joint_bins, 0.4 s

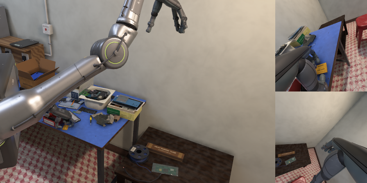R joints 111 6 46 11 -116 27, 739 33 818, 0 0 -100, 100 0 0, 114, tips 18 -13 147, 25 124 148, 5 125 149, -15 125 145, -33 123 122. L joints -30 45 106 42 -36 0, 321 543 -2, 0 0 -100, -100 5 0, 27, tips 19 -25 128, 20 -87 130, 8 -52 89, -12 -48 78, -26 -46 71. Torso joints 843. Camera 302 -856 1054, 31 82 -48, 94 -32 7

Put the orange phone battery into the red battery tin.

128 128 128 128 128 128 255 128 128 128 128 128 128 128 128 128 128 128 128 128 128 128 128 127 126 129 129 126 59 128 128 128 127 128 128 128 128 128 128 128 128 128 128 128 128
